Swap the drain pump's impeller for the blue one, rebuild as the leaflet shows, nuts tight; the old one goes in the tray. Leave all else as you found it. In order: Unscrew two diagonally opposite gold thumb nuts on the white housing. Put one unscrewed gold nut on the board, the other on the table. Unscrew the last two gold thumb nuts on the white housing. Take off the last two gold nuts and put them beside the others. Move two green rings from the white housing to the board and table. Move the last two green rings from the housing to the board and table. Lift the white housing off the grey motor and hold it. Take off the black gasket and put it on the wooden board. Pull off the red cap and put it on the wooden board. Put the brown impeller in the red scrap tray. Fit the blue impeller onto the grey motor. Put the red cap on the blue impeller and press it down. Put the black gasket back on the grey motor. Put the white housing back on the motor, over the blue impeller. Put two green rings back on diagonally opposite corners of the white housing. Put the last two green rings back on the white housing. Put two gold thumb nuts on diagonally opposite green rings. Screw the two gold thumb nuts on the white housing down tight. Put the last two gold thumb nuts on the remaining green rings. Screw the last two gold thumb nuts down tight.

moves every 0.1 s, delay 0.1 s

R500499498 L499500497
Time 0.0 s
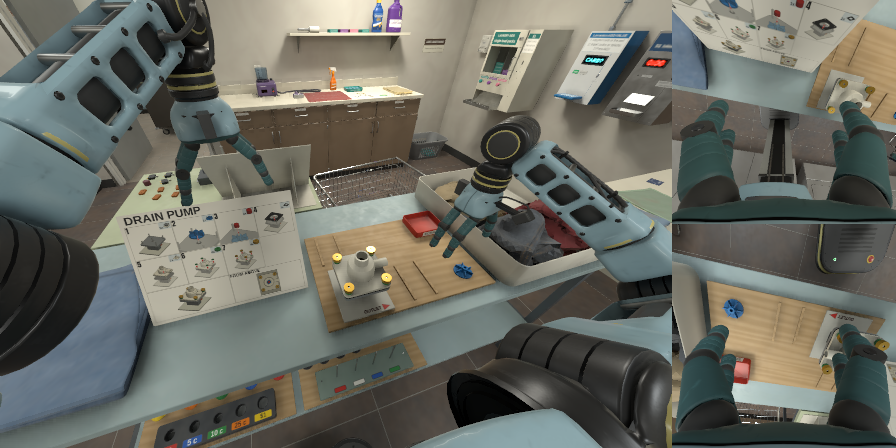C541 R569588337499600500412499452112t519434631i519566631m481566631r481434631e610565281 L450549331500600500587500548111t519566631i519434631m481434631r481566631e444526261 E471540

B501497498
B502488492
B504477485
B506466477
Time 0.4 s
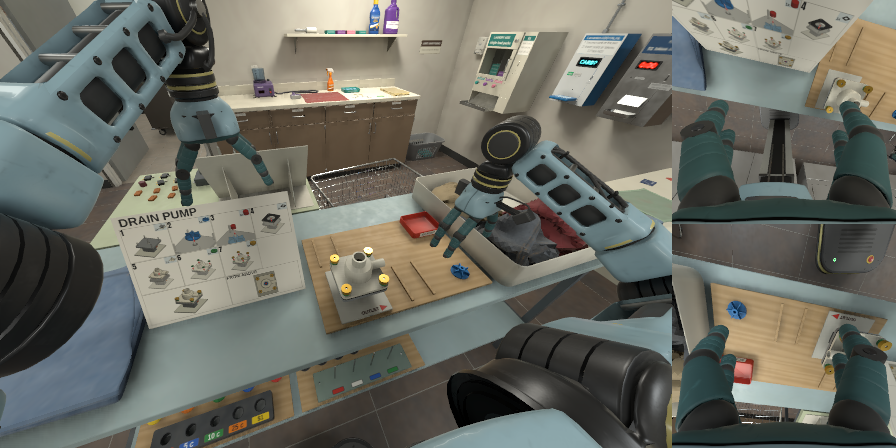C541 R570587338500600500412500452112t519434631i519566631m481566631r481434631e610565282 L451549331500600500587500548111t519566631i519434631m481434631r481566631e445526261 E471540

R504502502 L506500501 B507457471
B508450468
B508447466
B508448466
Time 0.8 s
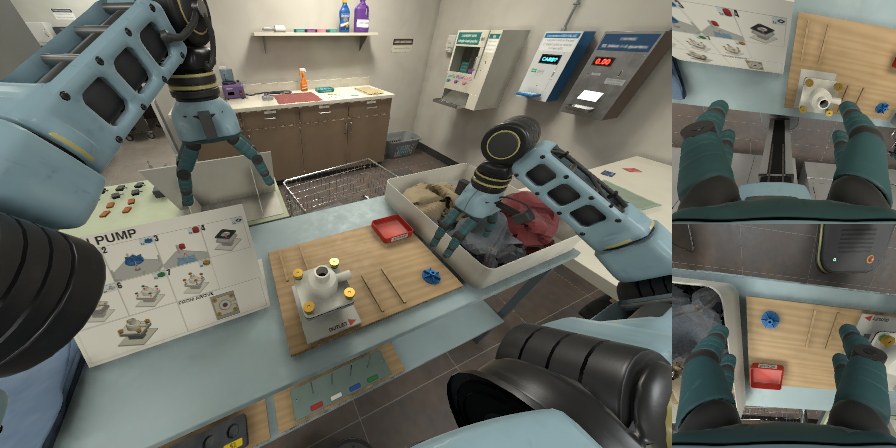C541 R570588337499600499412499452112t519434631i519566631m481566631r481434631e607565280 L451549331500600500587500548111t519566631i519434631m481434631r481566631e442526258 E471540

B507451468
B507457472
B506466477
B504477484
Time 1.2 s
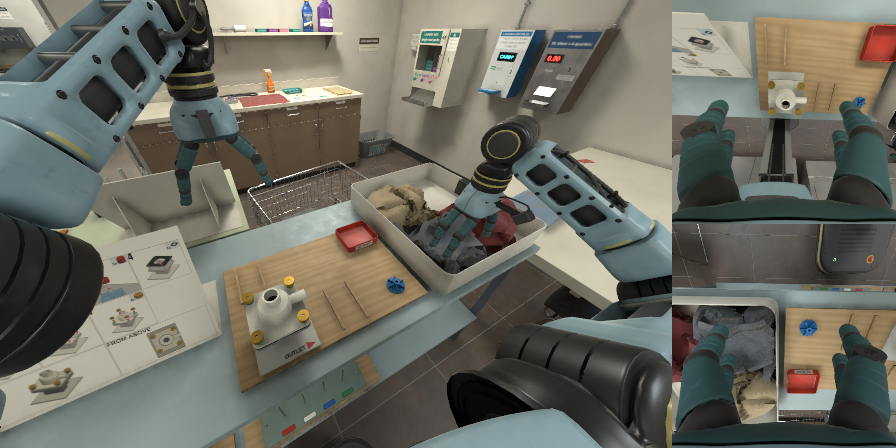C541 R569588337499600500412499452112t519434631i519566631m481566631r481434631e607565280 L450549331499600500587501548111t519566631i519434631m481434631r481566631e442525258 E471540

B502488492
hold
hold
hold
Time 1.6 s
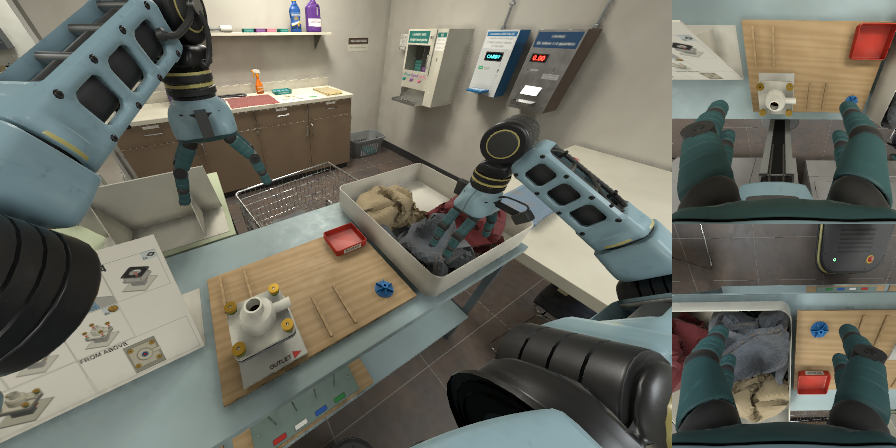C541 R569587337499600500412499452112t519434631i519566631m481566631r481434631e609565281 L450549331500600500587500548111t519566631i519434631m481434631r481566631e444525261 E471540

hold
hold
hold
hold
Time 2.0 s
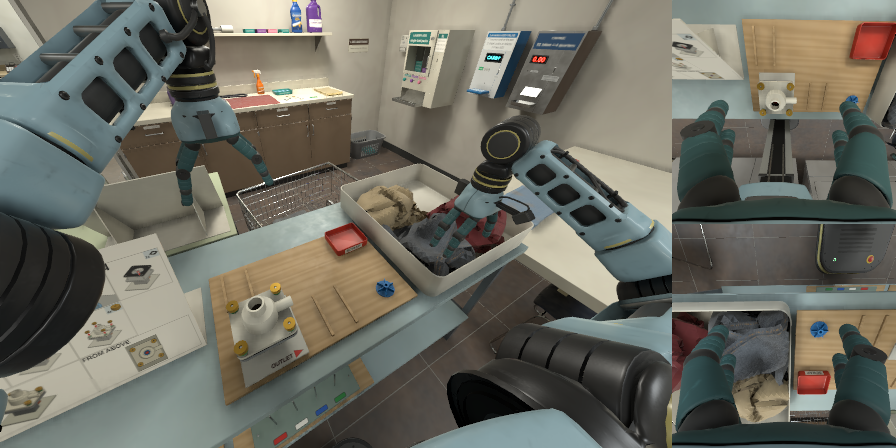C541 R569588337499600499412499452112t519434631i519566631m481566631r481434631e609565281 L450549331500600500587501548111t519566631i519434631m481434631r481566631e445526261 E471540

hold
E504503
E523516
E551536
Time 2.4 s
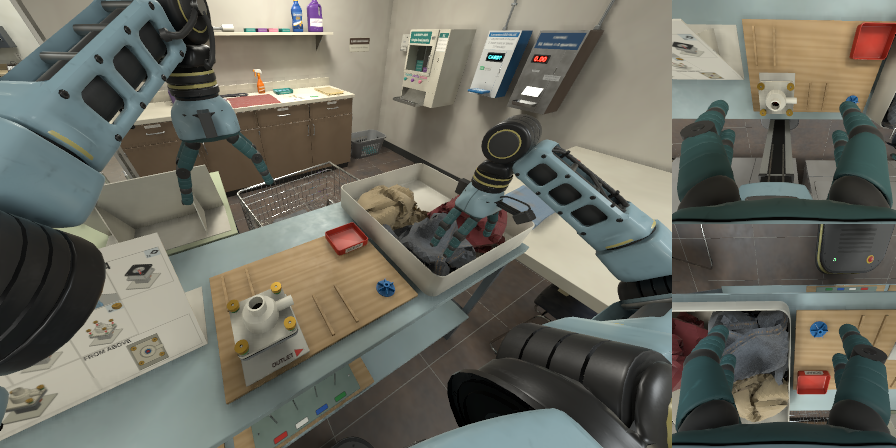C541 R570587337499600500412499452112t519434631i519566631m481566631r481434631e610565280 L451549332500600500588500548111t519566631i519434631m481434631r481566631e445525261 E472541

E573551
E575552
E554538
hold
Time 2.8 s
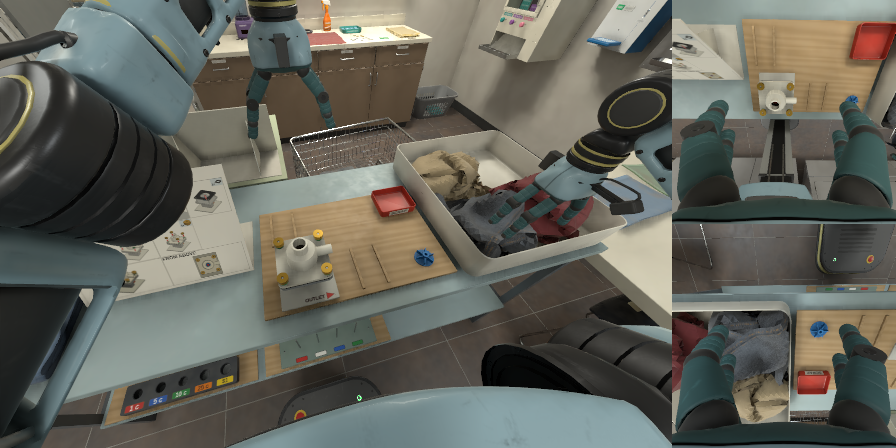C552 R598583315499600500402499478112t519434631i519566631m481566631r481434631e621560250 L482544343500600500598500522111t519566631i519434631m481434631r481566631e457521277 E488552

hold
hold
hold
hold
hold
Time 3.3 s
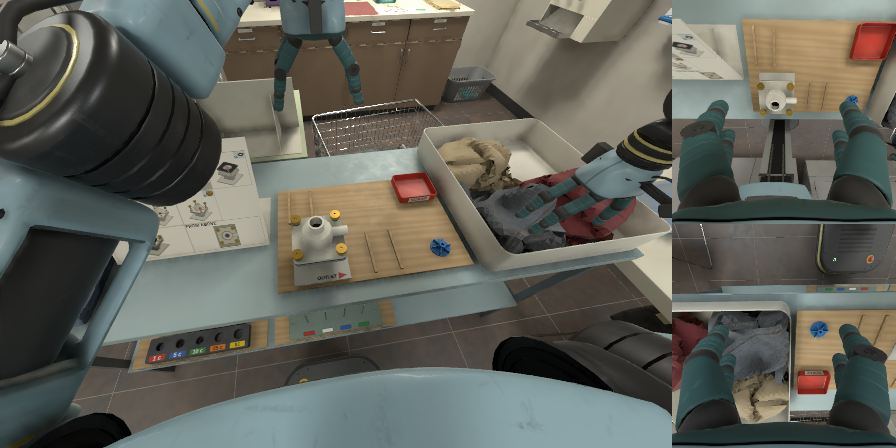C555 R604581309499600500401499484112t519434631i519566631m481566631r481434631e623559243 L490543344500600500599500516111t519566631i519434631m481434631r481566631e461519280 E491554

hold
R499500499500501500500
R498502499500503501500
R497504500500506503500
R495507500500510504500e498509502
R493510501499514506500e498513503
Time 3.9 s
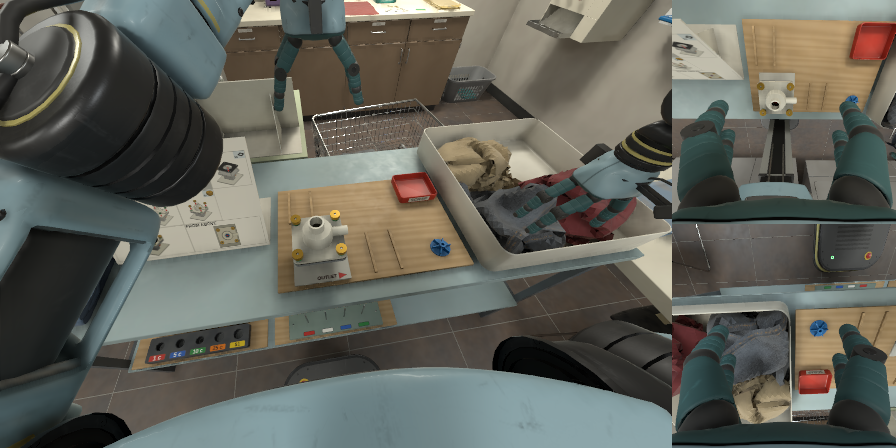C555 R603582310497600500401497489112t519434631i519566631m481566631r481434631e623559243 L490543344500600500599500516111t519566631i519434631m481434631r481566631e461519280 E491554

R489513503499517508500e496517505 Le499501501
R485515505498521510500e496518506
R480517508497523511500e494521509 Le497501501
R473518510495525512500e493523513
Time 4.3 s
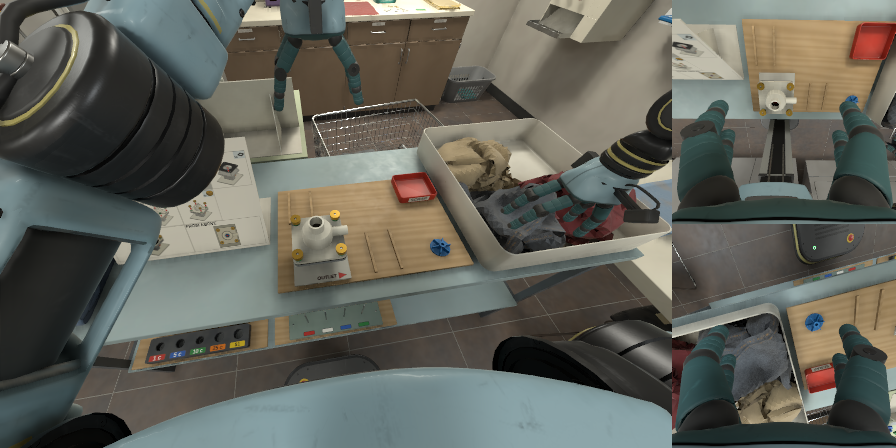C555 R600587311488599499401488511112t519434631i519566631m481566631r481434631e621564244 L490543344500600500599500516111t519566631i519434631m481434631r481566631e461519280 E491554

R467519513494526513500e490525517 Le498501501
R459518516492526514500e488526522
R452516519491526514500e485526527 Le497501502
R444512521489525513500e483524533
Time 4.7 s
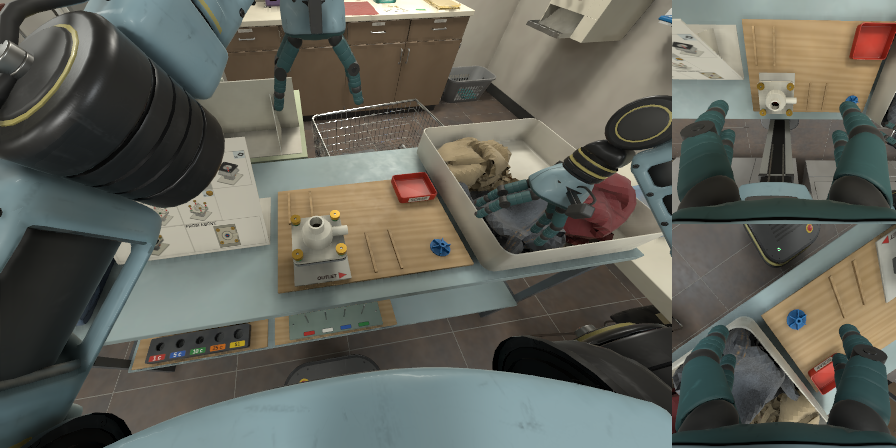C555 R588594316472596497412476541112t519434631i519566631m481566631r481434631e618572249 L490543344500600500599500516111t519566631i519434631m481434631r481566631e461519280 E491554

R436507522488523511500e480520538 Le498501501
R430501522487521509500e478516543
R426496520487519506500e475510547 Le498501501
R424491517487518503500e474503549
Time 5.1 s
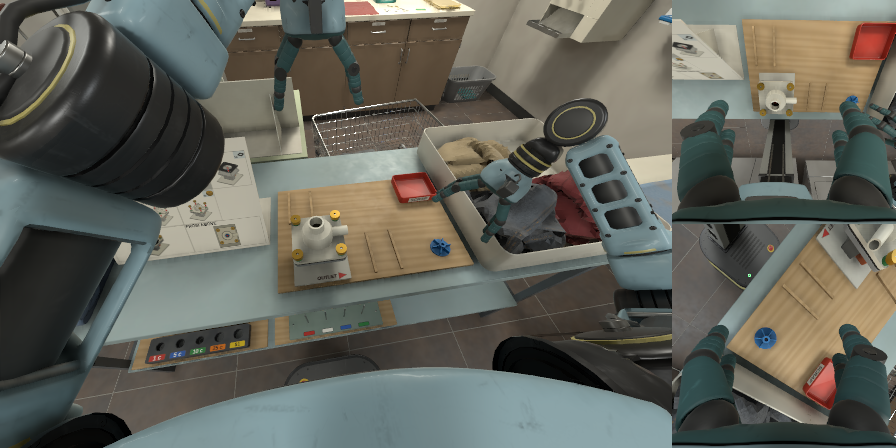C555 R566597324460591492430476567112t519434631i519566631m481566631r481434631e612579262 L490543344500600500599500516111t519566631i519434631m481434631r481566631e461519280 E491554

R425488514488517499500e473495549 Le498501501
R428485510489516496500e473487548
R433484506491516492500e473479546
R440483503493516489500e474473543
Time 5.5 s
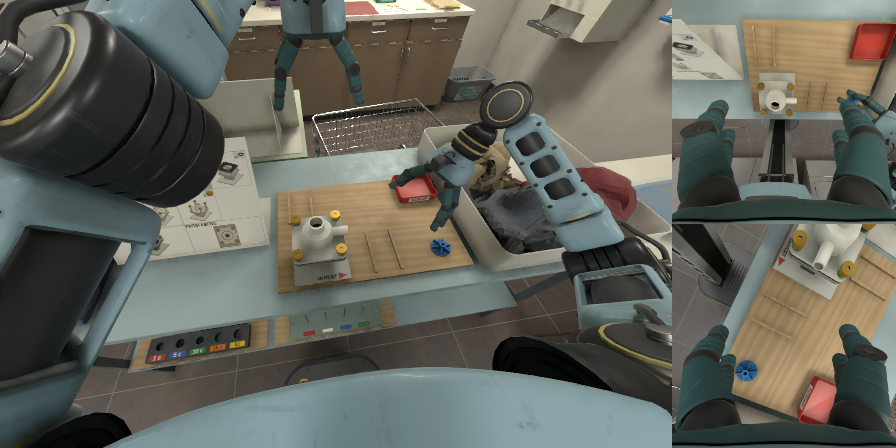C555 R541593328461591486445489583112t519434631i519566631m481566631r481434631e603578279 L490543344499600500599501516111t519566631i519434631m481434631r481566631e461519280 E491554

R448484501495517486500e476468538 Le499501501
R456486500498518485500e478464533
R465488500500518484500e479462528
R473489500503518484500e482462522
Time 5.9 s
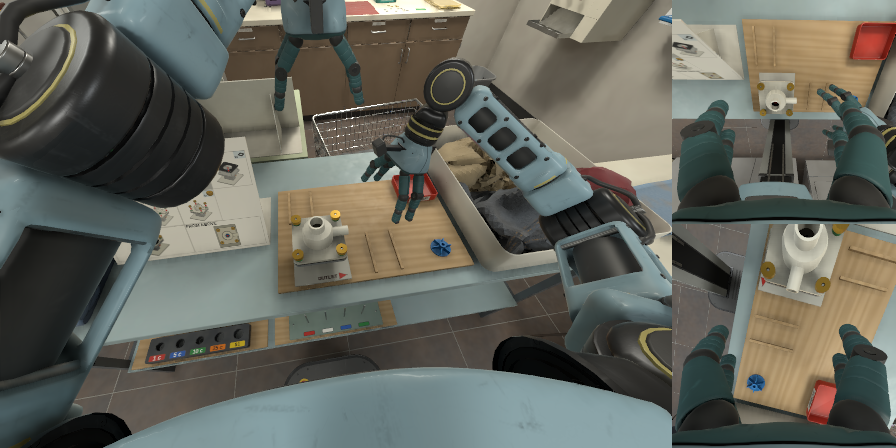C555 R524588329475596487462503592112t519434631i519566631m481566631r481434631e594568293 L490543344500600500599501516111t519566631i519434631m481434631r481566631e462519280 E491554

R481490501504518485500e484463518
R487492502505517486500e486466513
R492493503505515488500e488469510
R495494503505513490500e490474507
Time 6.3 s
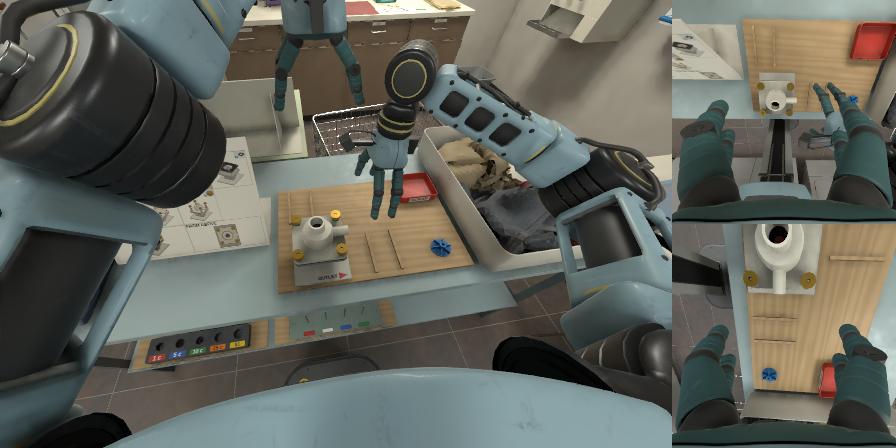C555 R518585330491599494483504598112t519434631i519566631m481566631r481434631e588555300 L491543344500600500599500516111t519566631i519434631m481434631r481566631e462519279 E491554

R498495503505510492500e493480504
R499496502504507495500e495486503
R499497500502504497500
hold
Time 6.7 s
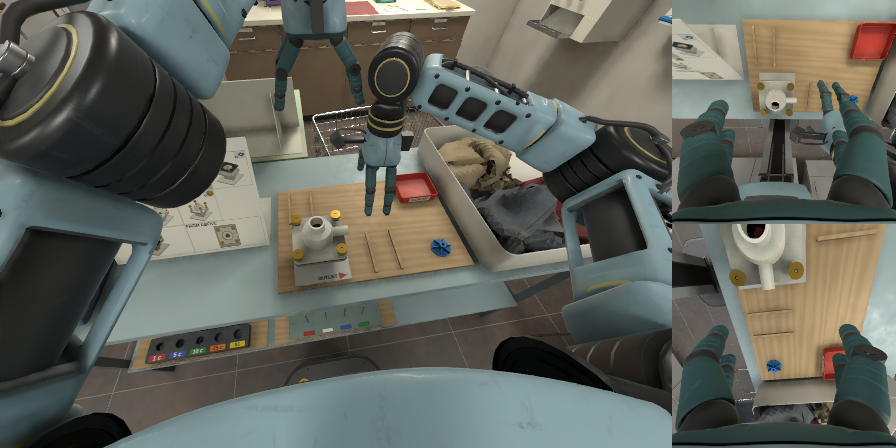C555 R517584332499600500495500600112t519434631i519566631m481566631r481434631e585547301 L491543344500600500599500516111t519566631i519434631m481434631r481566631e462519279 E491554

R499499499
hold
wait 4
R499499497
hold
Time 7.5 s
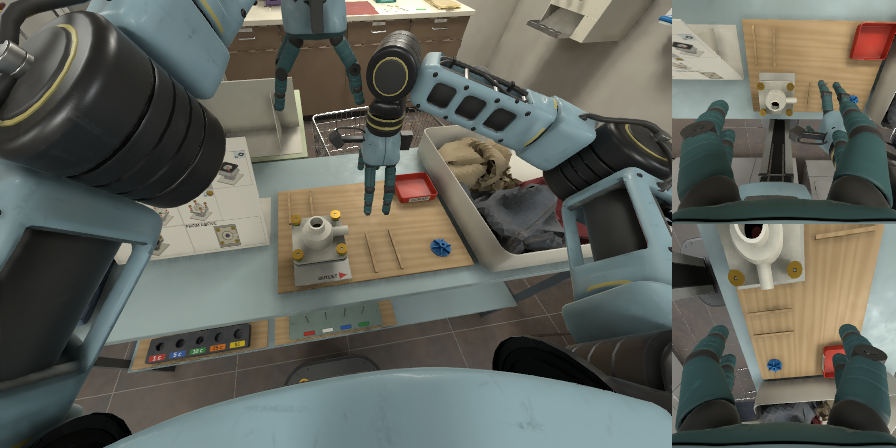C555 R517584332500600500496500600112t519434631i519566631m481566631r481434631e585546302 L490543344500600500599500516111t519566631i519434631m481434631r481566631e462519280 E491554

hold
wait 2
L500500498501501499500
L503500501502503497500
L508500506505506493500e489501505
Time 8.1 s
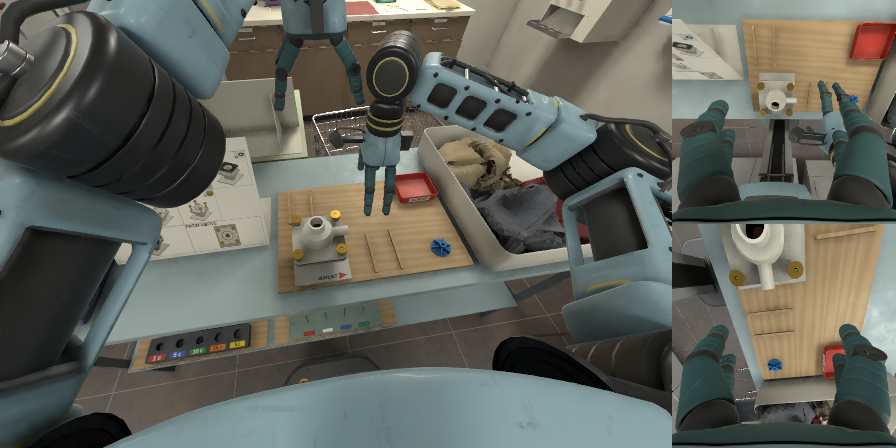C555 R517584332500600500496500600112t519434631i519566631m481566631r481434631e585546302 L491543344500600500599500515111t519566631i519434631m481434631r481566631e462519280 E491554

L514499511507509488500e482502506
L521497514510513482500e475502510
L528493516512516476500e472503509
L534488516515518471500e467505510
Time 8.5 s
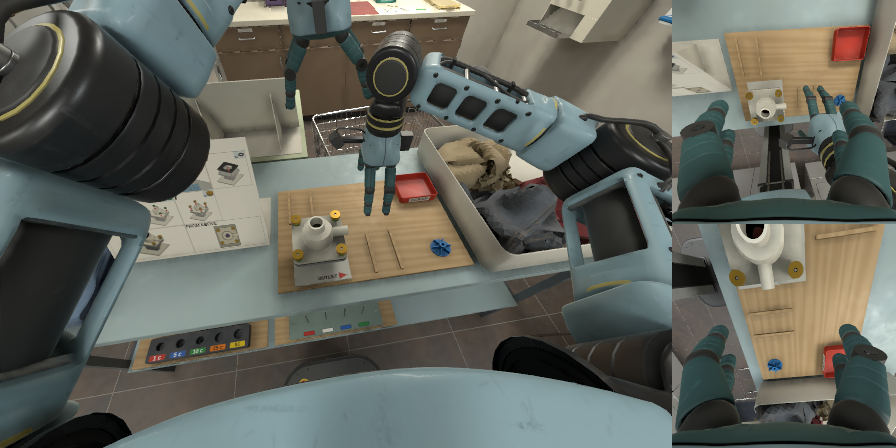C555 R517584332500600500496500600112t519434631i519566631m481566631r481434631e585547302 L496543348512599506599488505111t519566631i519434631m481434631r481566631e457520281 E491554

L539480513517519466500e461506510
L541473507518519462500e455508510
L540464499517518457500e449510507
L535457490516515453500e443514505
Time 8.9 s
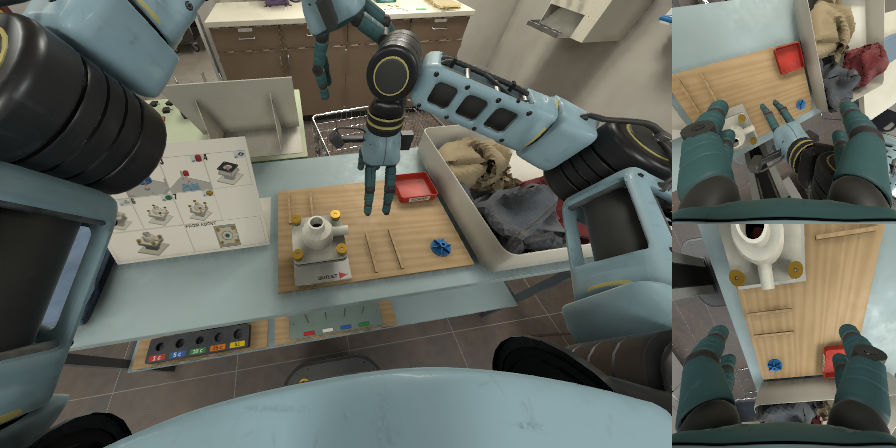C555 R517584331500600500496500600112t519434631i519566631m481566631r481434631e585546301 L510537353548586517587456479111t519566631i519434631m481434631r481566631e445521284 E491554

L526450483514511449500e440517502
L513445477511506447500e436521497
L497445475506500446500e435523492
L481451477500493447500e435525486
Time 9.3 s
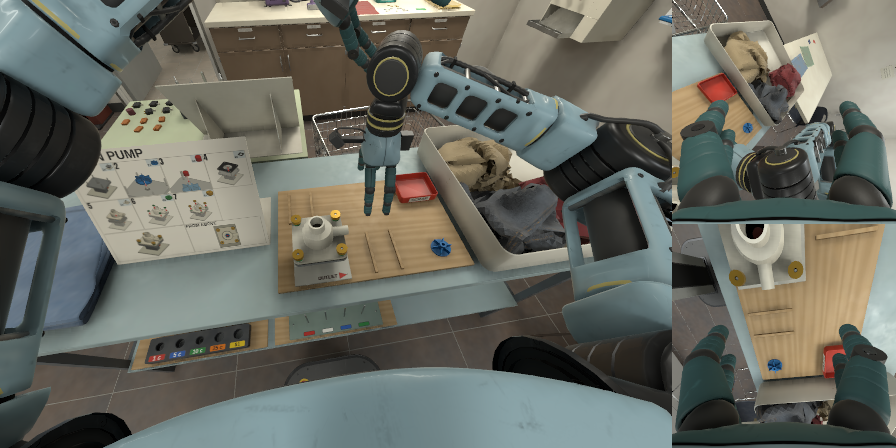C555 R517584331500600500496500600112t519434631i519566631m481566631r481434631e585546301 L521520349588544519548423458111t519566631i519434631m481434631r481566631e426525285 E491554

L464462482493485450500e436527480
L451479491486478455500e441528476
R499499499 L442498500477472460500e447529473
L438519511468467467500e458528475
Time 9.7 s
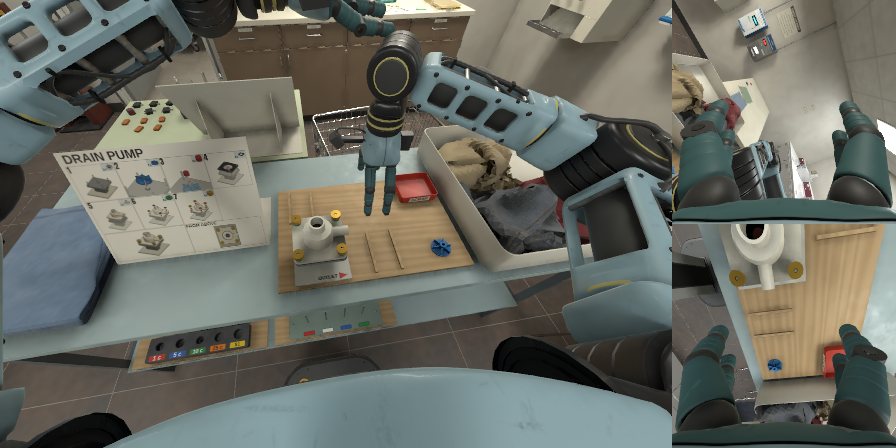C555 R517584331500600500496500600112t519434631i519566631m481566631r481434631e585546302 L512504344594489533502407464111t519566631i519434631m481434631r481566631e404532279 E491554

L439540519459463473500e467526478
L443563522451462482500e479522485
L449584515445464490500e487517490
L457600500441468498500e493515495
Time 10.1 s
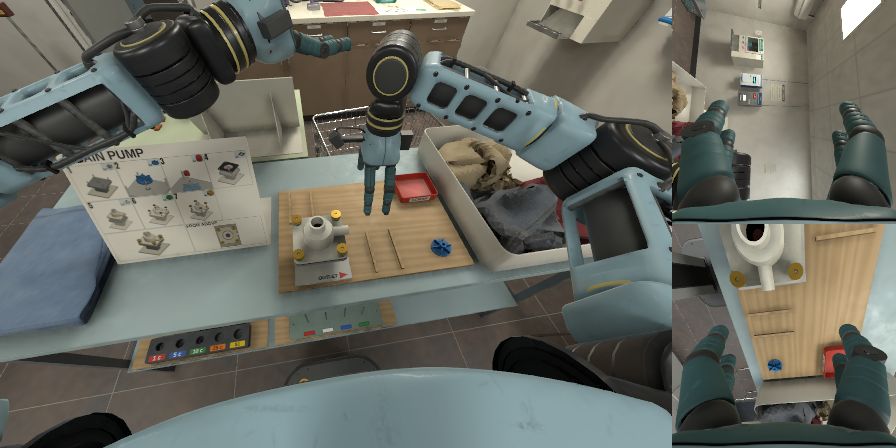C555 R517584332500600500496500600112t519434631i519566631m481566631r481434631e586546302 L491514350566484574474403502111t519566631i519434631m481434631r481566631e391541271 E491554

L464608480438474506500e498512499
L470607457438481512500e501513501
L474598437440488517500e501512503
L476584423444495520500e503511503
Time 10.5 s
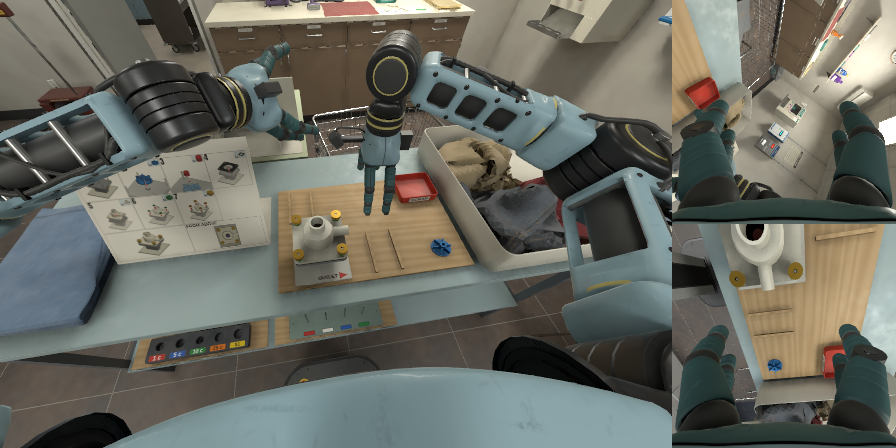C555 R517584332500600500496500600112t519434631i519566631m481566631r481434631e585546302 L476551347538542583466423554111t519566631i519434631m481434631r481566631e389546269 E491554

L476567416448500522500e504510504
L476549417453505522500e504509504
L476533422459508521500e504506504
L477521431465509519500e504505504
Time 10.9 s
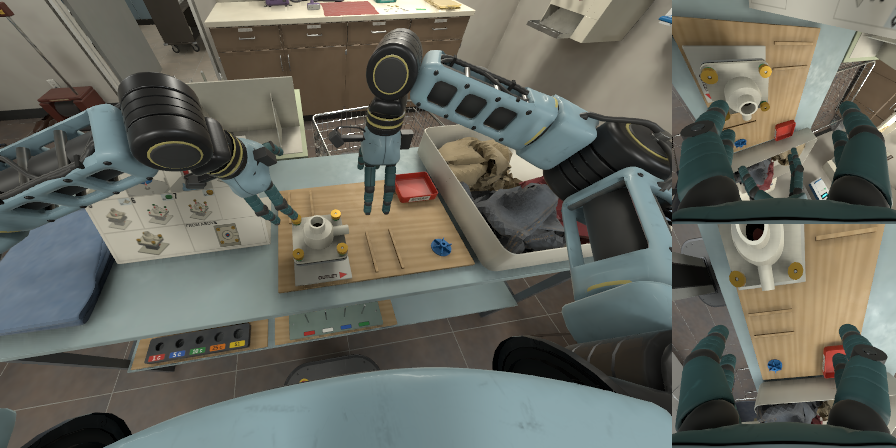C555 R517583332500600500496500600112t519434631i519566631m481566631r481434631e585546302 L467577320520588543477462590111t519566631i519434631m481434631r481566631e389550269 E491554

L479513443471509516500e504505504
L483506456478508513500e504504504
L488502470484506509500
L493500482491504505500
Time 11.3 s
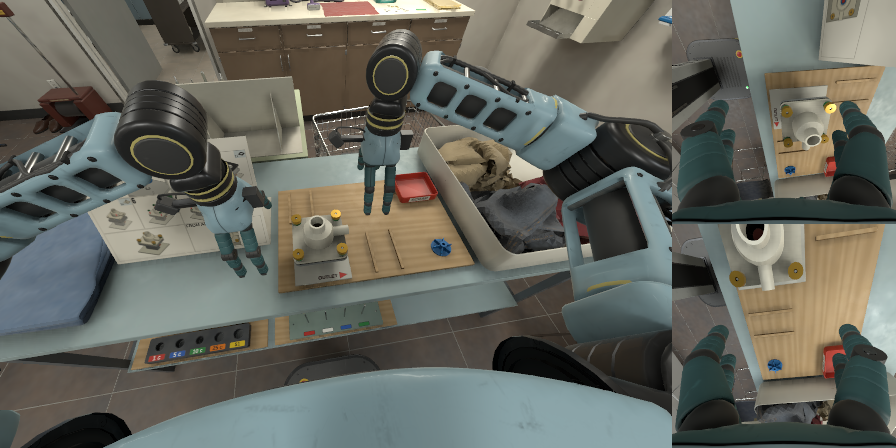C555 R517583332500600500496500600112t519434631i519566631m481566631r481434631e585546302 L460584299505600508492492599111t519566631i519434631m481434631r481566631e389552269 E491554

hold
L499500497498501501500
hold
hold
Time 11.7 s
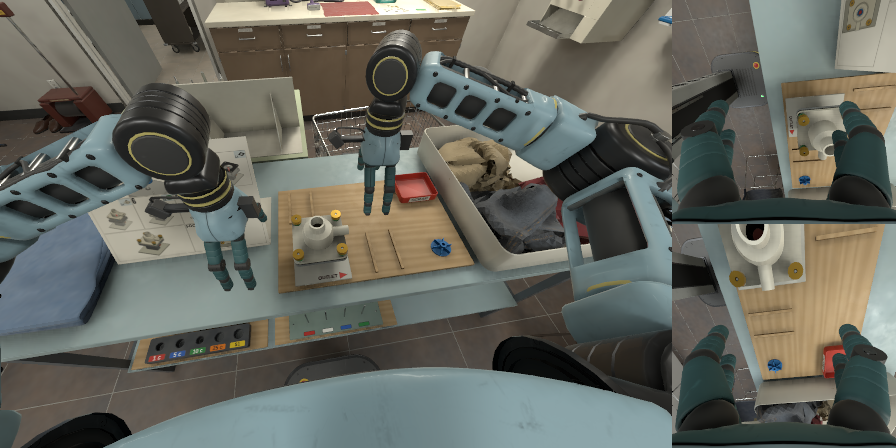C555 R517584332500600500496500600112t519434631i519566631m481566631r481434631e585546302 L458584294501600500495500600111t519566631i519434631m481434631r481566631e389552269 E491554

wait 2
L500499498
hold
L500499498
L500499498
hold
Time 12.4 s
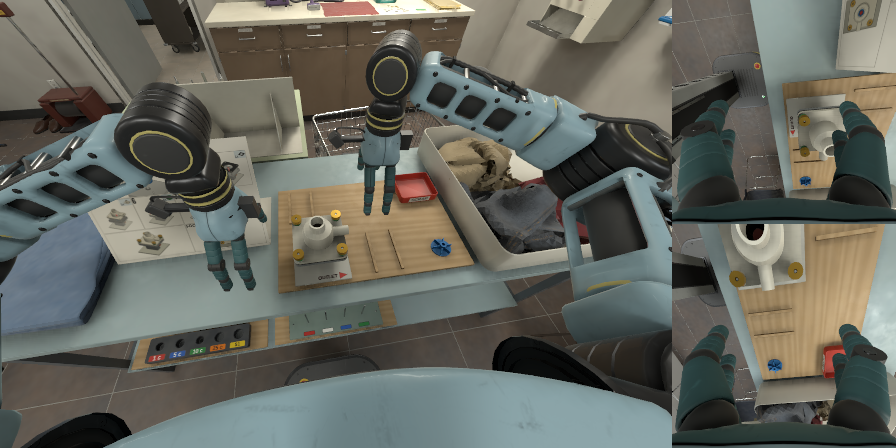C555 R517584332500600500496500600112t519434631i519566631m481566631r481434631e585546302 L458584294500600499495501600111t519566631i519434631m481434631r481566631e389552270 E491554

hold
R491504501t500504500i500495500m500496500r500505500 L509504505t500495500i500505500m500505500r500495500e507498507
R480511503t500512500i500488500m500488500r500512500 L518510513t500488500i500512500m500512500r500488500e513491513
R470524506t500512500 L527522523t500488500i500512500m500512500r500488500e520488519
R466536508501500500500t500511500i500489500m500489500r500511500e482508507 L531534528501500500500t500489500i500511500m500511500r500489500e525496521
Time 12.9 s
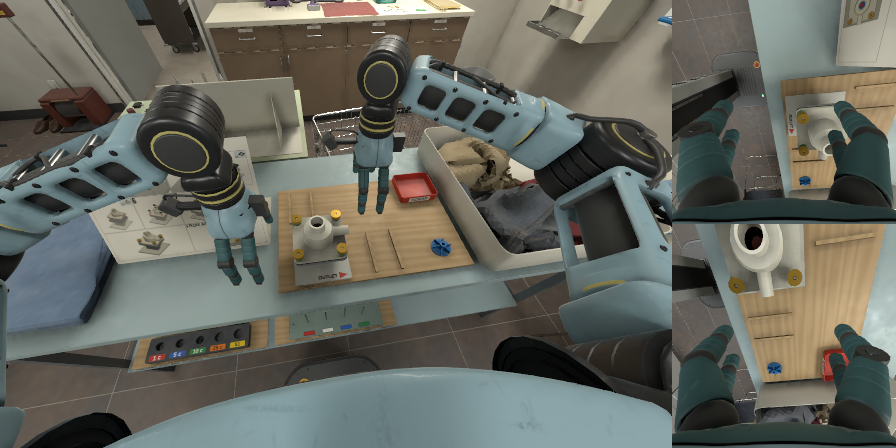C555 R513586333500600500496500600100t519442632i519558632m481559632r481442632e583547303 L461586297500600499495501600100t519558631i519441632m481441632r481559632e391551272 E491554

R471546506t500511500i500489500m500490500r500511500e476517508 L527545526t500489500i500511500m500511500r500489500e516501514
R479548504t500511500i500489500m500489500r500511500 L521549519t500489500i500511500m500511500r500489500e518519512
R488542500t500511500i500489500m500489500r500511500 L512543510t500489500i500511500m500511500r500489500e511520506
R494531499t500511500i500489500m500489500r500511500 L506533503t500489500i500511500m500511500r500489500
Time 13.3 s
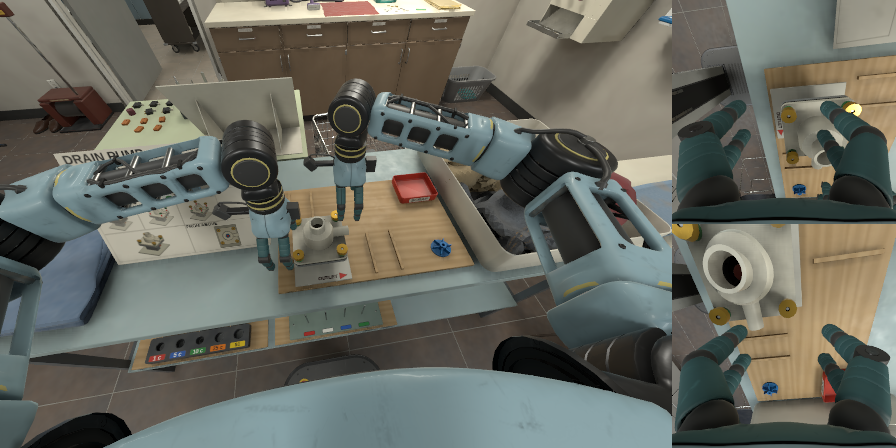C555 R504601335501600500496500600074t519456631i519546632m481547632r481454632e574552306 L470601305500600499495501600074t519544631i519454631m481454631r481546631e399551277 E491554

R498517499t500511500i500489500m500489500r500511500 L502518500t500489500i500511500m500511500r500489500
Rt500512500i500489500m500489500r500511500 Lt500488500i500511500m500511500r500489500
R500502499t500507500i500489500m500489500r500511500 Lt500495500i500512500m500512500r500488500
Rt500506499i500495499m500495499r500505499 L500500499t500494500i500505500m500505500r500495500
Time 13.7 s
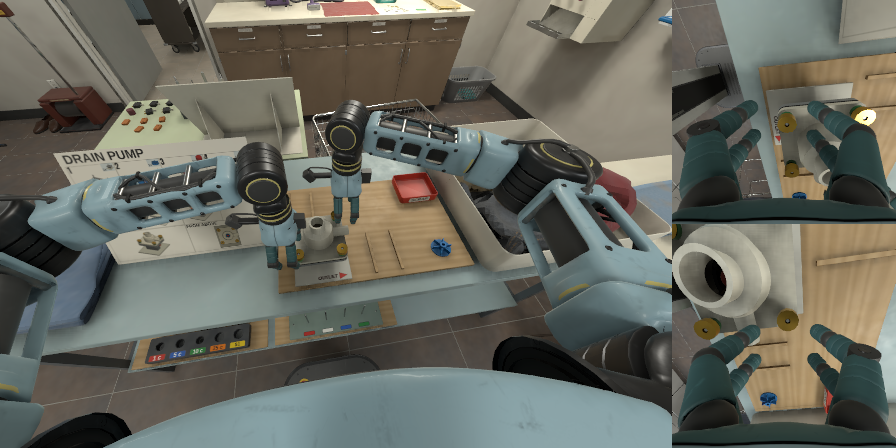C555 R503607335500600501496499600048t519469632i519534632m481534632r481466632e574556306 L471608306500600500495500600047t519530631i519467632m481466632r481534632e400556278 E491554

Ri500494499m500494499r500506499 Li500506499m500506499r500494499
Rt500505499i500493499m500493499r500507499 Lt500489498i500513497m500513497r500487497
Rt500514496i500479494m500479494r500521494 Lt500498499i500502499m500502499r500498499
R501499499t500505499i500492498m500492498r500508498 Lt500501500i500500501m500500501r500500501
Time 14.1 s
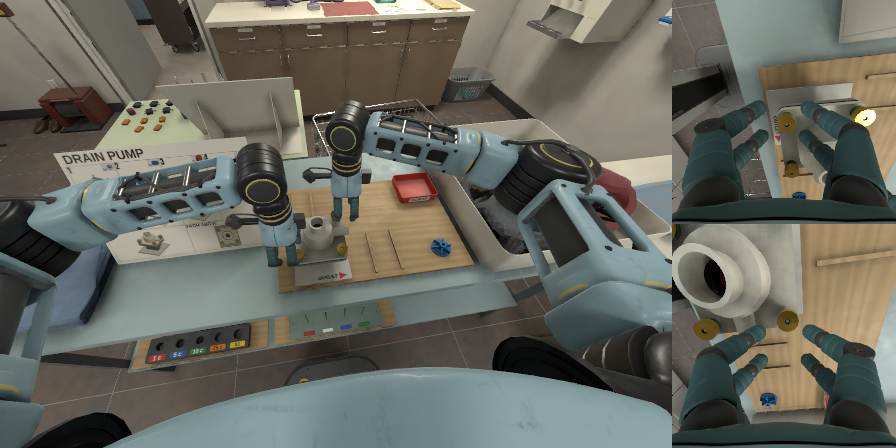C555 R503608335500600501496499600034t519475630i519526631m481526631r481475631e574556306 L471608306500600500495500600029t519523631i519477630m481477630r481523630e400556278 E491554

Rt500496501i500504501m500503501r500496501 Li500496501m500496501r500504501
hold
hold
hold
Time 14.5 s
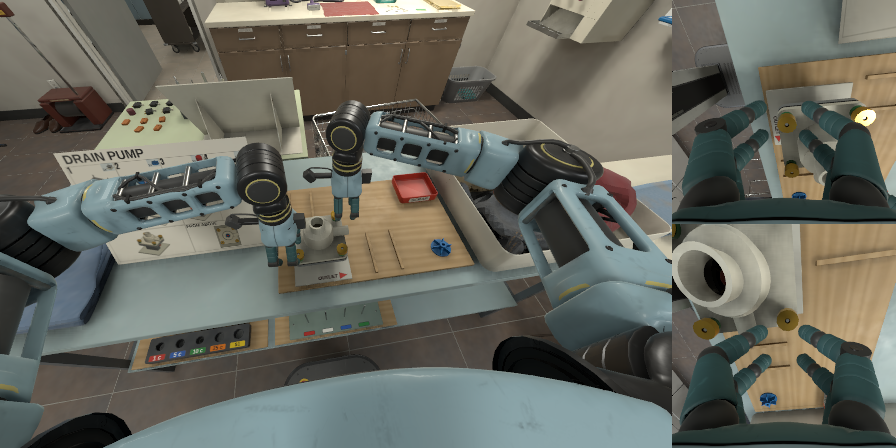C555 R503607335500600501496499600033t519475631i519524631m481524630r481476631e574556306 L471608306500600500495500600035t519526631i519474631m481474631r481526631e400556278 E491554

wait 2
R499502500
R498504501 L500501499
R497506502 L500505501
R497507502 L499510502
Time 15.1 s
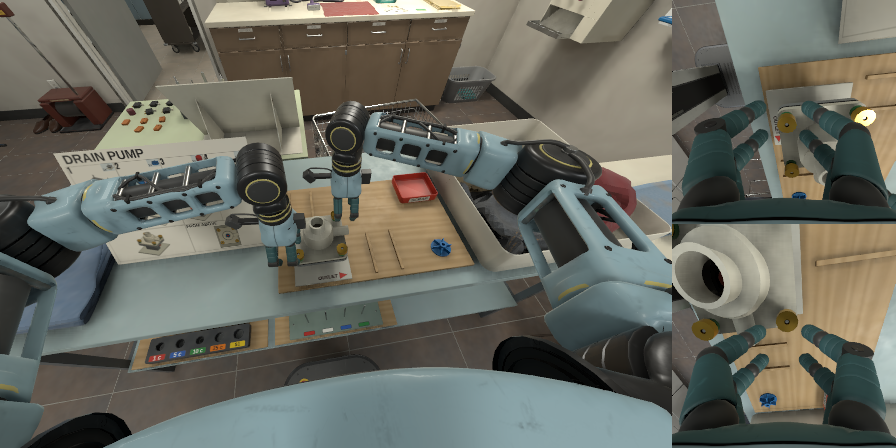C555 R503608335500600501496499600036t519474631i519526631m481525631r481474631e573556306 L471608306500600500495500600036t519526631i519474631m481474631r481526631e400556278 E491554

R498509501 L499513502
R499511500 L499514500
R499510500 L499512499
R499508499 L500508499
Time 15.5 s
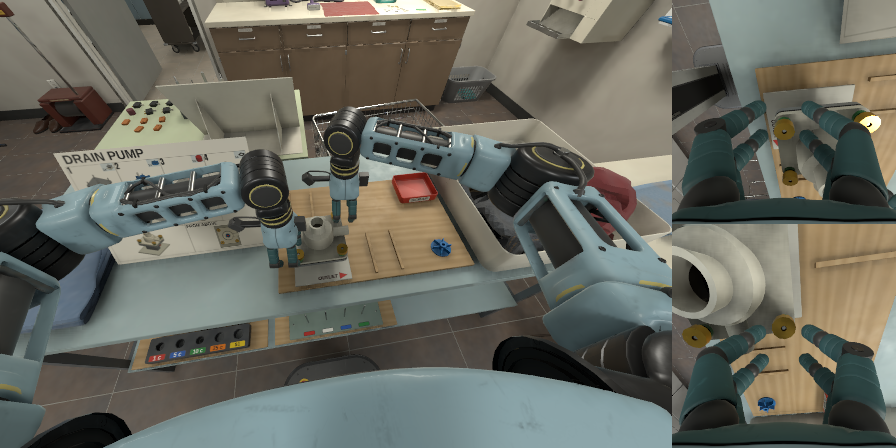C555 R502611336500600501496499600036t519474631i519526631m481525631r481474631e572557306 L471612306500600500495500600036t519526631i519474631m481474631r481526631e400558278 E491554

L500504499
hold
hold
hold
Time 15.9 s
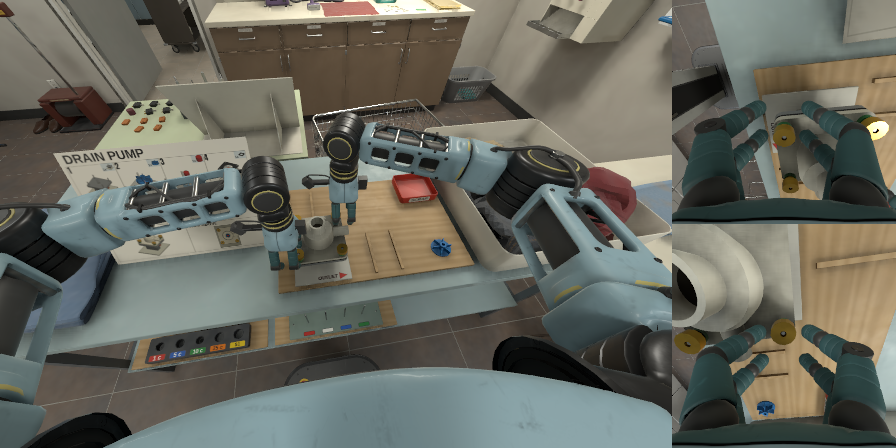C555 R501613336500600501496499600036t519474631i519526631m481525631r481474631e572558306 L471614306500600500495500600036t519526631i519474631m481474631r481526631e400559277 E491554

R501500499t500505500i500494500m500494500r500506500 Lt500494500i500506500m500506500r500494500
R502501499t500511500i500488500m500488500r500512500 L500500500500501500500t500488500i500512500m500512500r500488500
Rt500511500i500488500m500488500r500512500 Lt500488500i500512500m500512500r500488500
Rt500508500m500493500 Lt500497500i500506500m500506500r500494500
Rt500507496i500487494m500489495r500511495 Lt500497498i500507497m500509496r500491496
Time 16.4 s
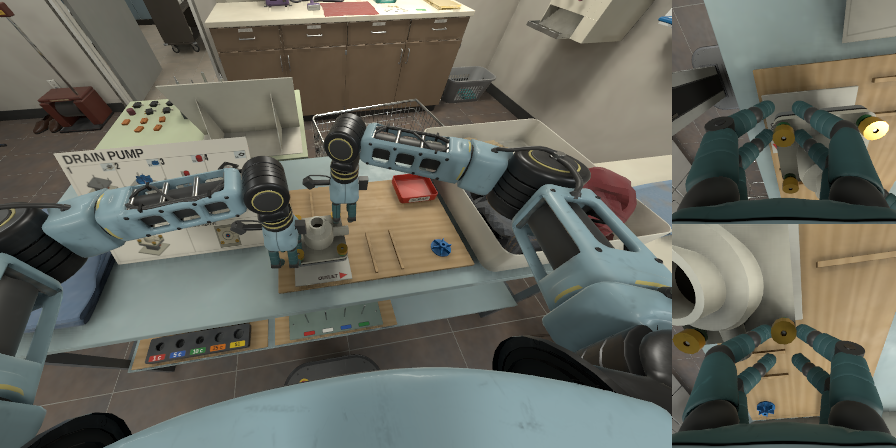C555 R502614336500600501496499600023t519481632i519519632m481515631r481484631e572559306 L470614307500600500496500600014t519515631i519484631m481481632r481520632e400559278 E491554

R500501501500496500500t500517491i500472485m500478487r500522487 L500500498500496501500t500490494i500518490m500522489r500477489
R500501504500475500500t500524487i500463477m500470480r500529480 L501500495500475501500t500480489i500529482m500534480r500465480
R498500507500451500500i500465479m500478485r500522485 L502499491500451500500t500482490i500526483m500536478r500464478
R496499509500434500500t500526488i500464478m500477485r500522485e491495503 L505499489500434500500t500488493i500518488m500535479
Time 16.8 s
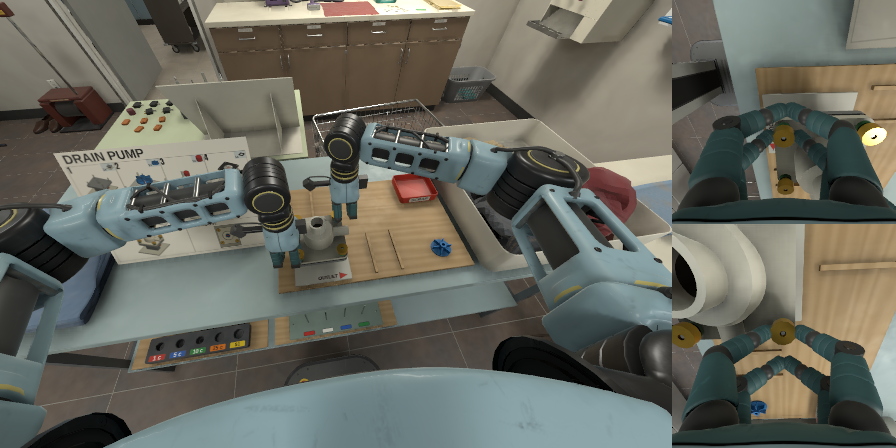C555 R502614337500600501480499598020t519481630i519517630m481505626r481495626e572559306 L471614306499600500481500598000t519507626i519497625m481482631r481518631e400559278 E491554

R494499509500427500500r500522486e488493504 L507499489500427500500
R492499507500425500500e489493503 L509499491500425500500r500465479
R490499505501425500500e488495503 L511499493500425500500
R489500503501425500500e487496503 L512499496501425500500
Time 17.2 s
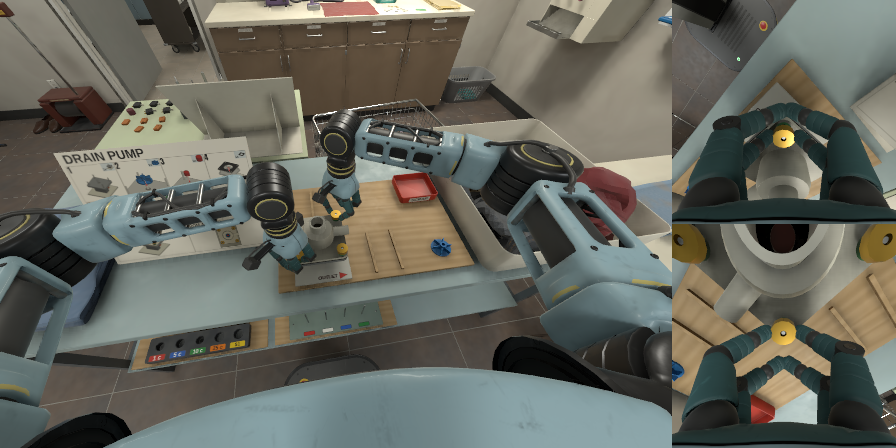C555 R500614340500600500413500549019t519482630i519517630m481505626r481495626e569557307 L473614302500600500413500550000t519507626i519497625m481482631r481518631e401562278 E491554

R489500500501429500500 L512499499501429500500
R492500499500450500500 L509499500500450500500
R496500499500474500500 L505499500500473499500
L502499500
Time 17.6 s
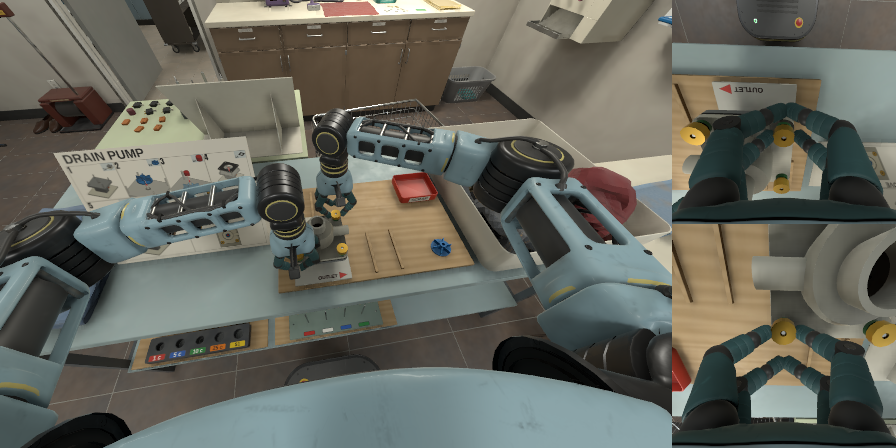C555 R497614341499600500403499477019t519482630i519517630m481505626r481495626e566556308 L476614302499600500402499478000t519507626i519497625m481482631r481518631e405565279 E491554

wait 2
Rt500522491i500468483m500481488r500520488 L500499500i500517489
R500499499t500509497i500486495m500492496r500509496 L499500499501501500500t500493496i500511493m500529484r500471484
Rt500499500i500501500m500501500r500499500 Lt500505502i500496502m500512495r500488495
R501499499500504500500t500497500i500503500m500503500r500497500 L499500499501505500500t500516504i500481506m500496500r500504500
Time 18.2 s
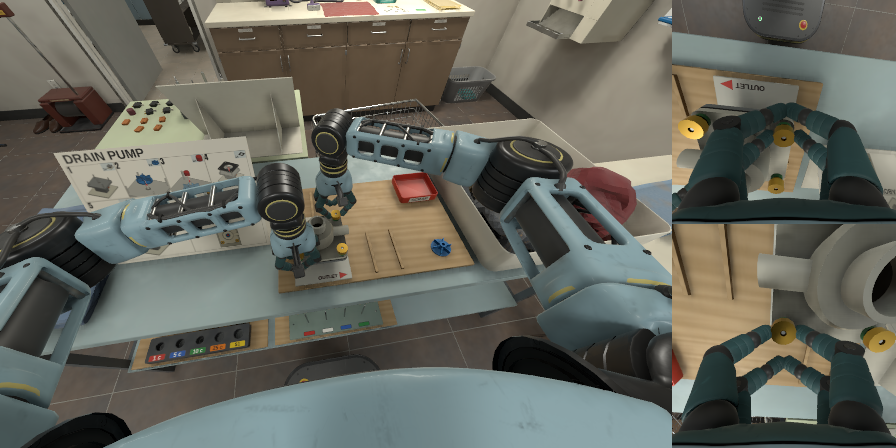C555 R496614341499600500403499474020t519482630i519518631m481505626r481494626e565556308 L477614302500600500403500474000t519507626i519497625m481482631r481518631e404565279 E491554

R504499499500525500500t500496500i500504500m500504500r500496500 L496499499500525500500t500517504i500479506m500493500r500507500e495493499
R508499499500549500500t500494500i500505500m500512502r500489502 L492500499500549500500m500493501r500508501
R510499498500566500500t500495501m500514504r500487504 L489500500500566500500i500491502
R511499496500573500500t500498501m500513504r500487504e510501498 L489500502500573500500m500498501r500502501
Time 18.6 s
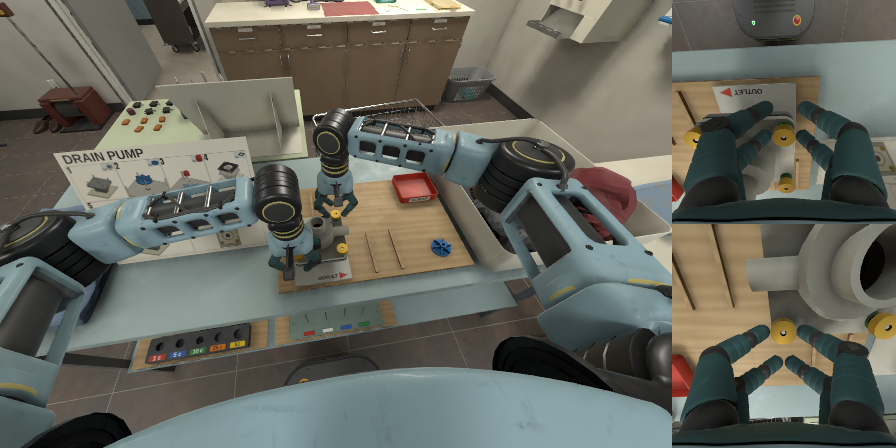C555 R497614341499600500400499499029t519477630i519522631m481510627r481489627e566556307 L475614302500600501400500499028t519524630i519479630m481477631r481524631e403564278 E491554

R511499493500574500500m500509502 L490500504500574501500
R509499491500575500500m500505501r500495501 L491500507500575501500r500499500
R507499490500575500500r500497500 L493499509500575501500m500501499
R505499489500571500500r500498500 L495499509500571500500
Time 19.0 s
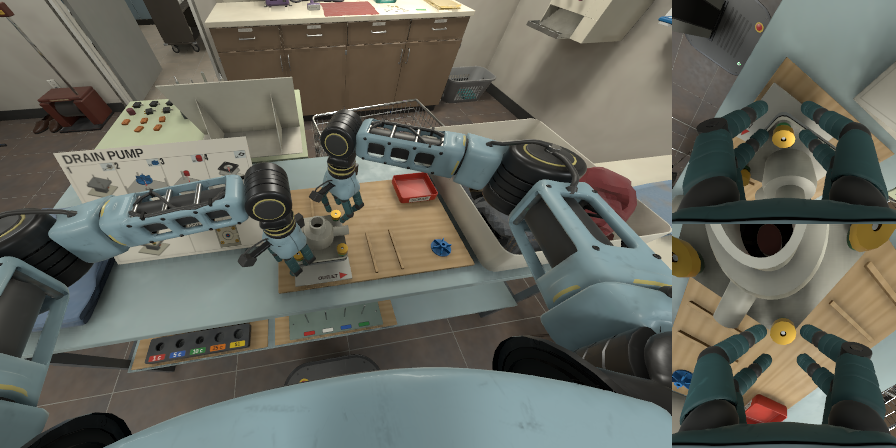C555 R501613339500600501435499576034t519475631i519525631m481523630r481477631e570557306 L472614304500600500435500576033t519525631i519476631m481474632r481526632e400561277 E491554

R503500492500550500500 L497499506500550500500e499492501
R501500495500526500500m500501500 L499499503501526500500
hold
L500499499
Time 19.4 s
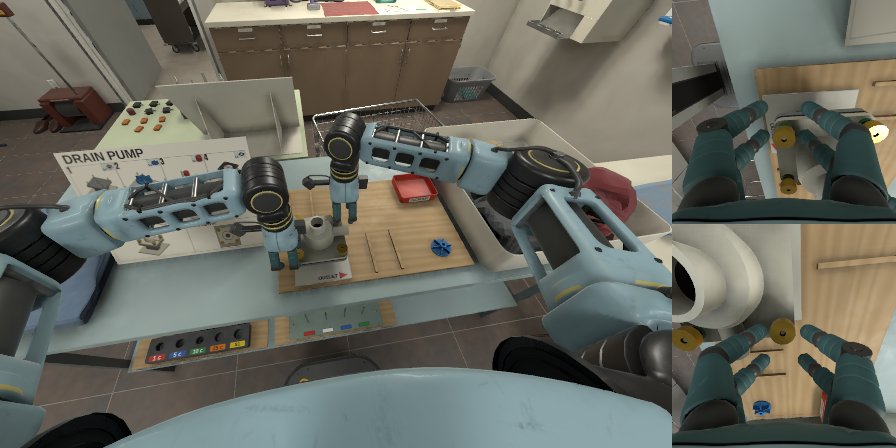C555 R502614336500600501494499600034t519475631i519525631m481524631r481476631e572559306 L470614306500600500495500600033t519525631i519476631m481475631r481525632e400558277 E491554

hold
R500499499500500500500t500506500i500494500m500495500r500505500 L500499499500500500500t500495501i500506500m500505501r500493500
R501499498t500512500i500488500m500489500r500511500 Lt500489501i500512500m500511501r500487500
R501499498500501500500t500512500i500488500m500489500r500511500 Lt500489500i500512500m500511500r500487499
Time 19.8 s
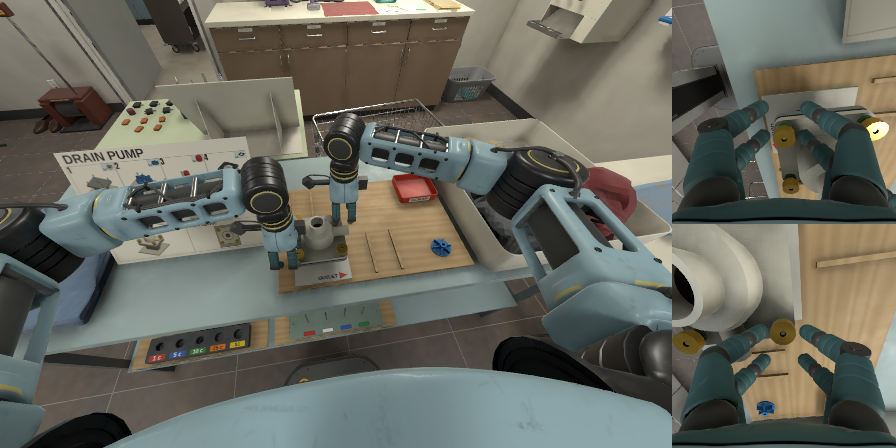C555 R502614336500600501496499600028t519478631i519522631m481523631r481478631e572559306 L470614307500600500496500600028t519523631i519478631m481477631r481522632e400558277 E491554

Rt500501500i500498500m500497500r500502500 Lt500498499i500504499m500504499r500495498
Rt500509495i500485493m500490495r500511495 Lt500494496i500512494m500515493r500484493
Rt499519490i500471484m500477487r500523487 Lt500486492i500523486m500528485r500470484
R500500499500496500500t499525486i500463477m500469480r500531480 L501499499500496500500t500479489i500530480m500537478r500462477
